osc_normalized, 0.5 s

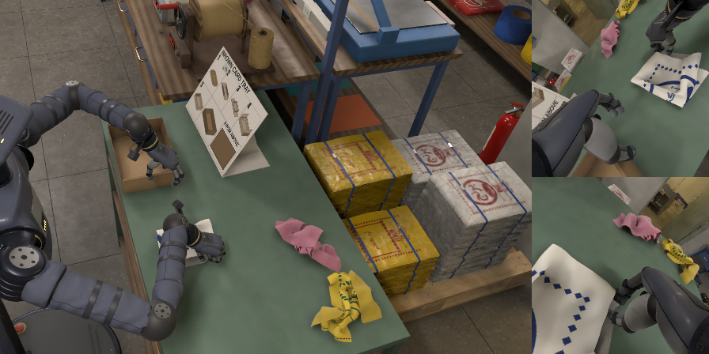R 569 -93 856, 0 0 -100, 99 -12 0, 14, tips 14 28 125, 24 55 126, 6 59 125, -10 41 66, -21 39 60. L 487 162 973, -12 6 -99, -90 42 14, 61, tips 15 -9 124, 24 -84 125, 6 -85 125, -10 -40 66, -22 -40 59. Base. Camera 224 -1038 2270, 33 62 -72, 93 -36 11

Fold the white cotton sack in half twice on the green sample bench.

[-0.003, -0.003, -0.006, 0.000, 0.000, 0.000, 0.99, 0.001, 0.053, 0.001, 0.000, -0.035, -0.005, 0.001, -0.049, 0.001, 0.000, 0.000, 0.000, 0.000, 0.000, 0.000, 0.000, 0.000, 0.000, 0.000, 0.000, 0.000, -0.27, 0.000, 0.000, 0.000, 0.000, 0.000, 0.000, 0.000, 0.000, 0.000, 0.000, 0.000, 0.000, 0.000, 0.000, 0.000, 0.000, 0.000, 0.000]
